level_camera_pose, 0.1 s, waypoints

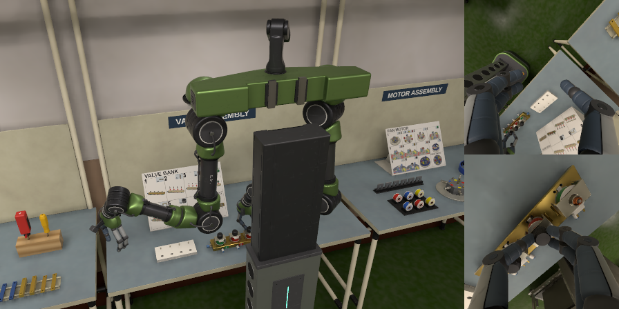R 79 1216 1477, 16 98 -7, 91 -17 -37, 18, tips 0 -18 145, 12 16 146, -12 17 146. L -445 974 1099, 0 100 0, -79 0 61, 60, tips 0 39 145, 12 -38 146, -12 -38 147. Base. Camera 2111, 0 48 88, 100 0 0
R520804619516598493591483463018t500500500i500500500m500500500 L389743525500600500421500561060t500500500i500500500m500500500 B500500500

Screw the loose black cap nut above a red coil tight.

R520804619518598500598482500014t500499500i500501500m500501500 L389743525500600500422500562059i500501500
